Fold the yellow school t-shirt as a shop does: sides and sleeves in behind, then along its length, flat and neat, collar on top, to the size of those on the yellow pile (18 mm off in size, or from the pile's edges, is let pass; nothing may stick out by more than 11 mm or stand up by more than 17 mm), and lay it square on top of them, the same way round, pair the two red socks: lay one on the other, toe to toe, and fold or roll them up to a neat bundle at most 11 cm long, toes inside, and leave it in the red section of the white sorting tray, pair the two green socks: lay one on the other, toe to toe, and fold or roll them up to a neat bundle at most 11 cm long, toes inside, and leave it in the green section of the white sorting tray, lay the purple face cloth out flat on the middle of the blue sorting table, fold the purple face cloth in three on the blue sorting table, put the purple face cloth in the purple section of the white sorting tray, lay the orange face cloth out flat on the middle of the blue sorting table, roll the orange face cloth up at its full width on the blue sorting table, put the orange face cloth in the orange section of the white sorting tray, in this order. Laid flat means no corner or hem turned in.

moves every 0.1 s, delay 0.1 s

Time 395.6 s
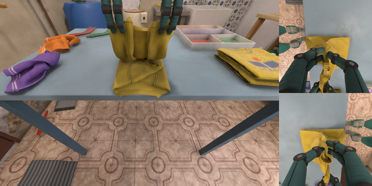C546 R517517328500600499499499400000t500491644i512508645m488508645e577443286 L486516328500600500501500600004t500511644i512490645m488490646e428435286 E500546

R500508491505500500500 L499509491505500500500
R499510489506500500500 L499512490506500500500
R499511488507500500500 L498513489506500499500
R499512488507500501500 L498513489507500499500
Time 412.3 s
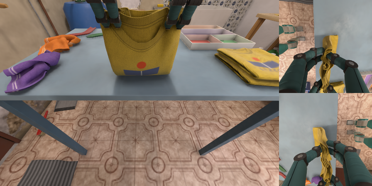C546 R517506312500599514499514401002t500490645i512510646m488510646e585429279 L486506312501599514501486599003t500510644i512490645m488489646e421420278 E500546

R499477505496500500500 L500478505496500501500
R498478504496500500500 L501477504496500501500
R498478502496500500500 L501477503496500500500
R499477502496500500500 L500477503496500500500e502492496
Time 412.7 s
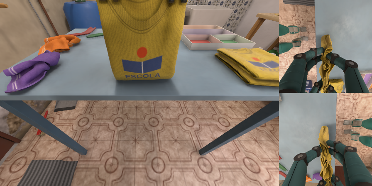C546 R517497314500600508499508400002t500490645i512510646m488510646e584426279 L487496313500600508502492600003t500510644i512490645m488489646e422418277 E500546

R500477502497500499500 L498477503497499500500
R500477502497500499500e495490497 L498477502497499500500
R500478501497500500500e495490497 L499479502497500500500
R499481501498500500500 L500483501497500500500
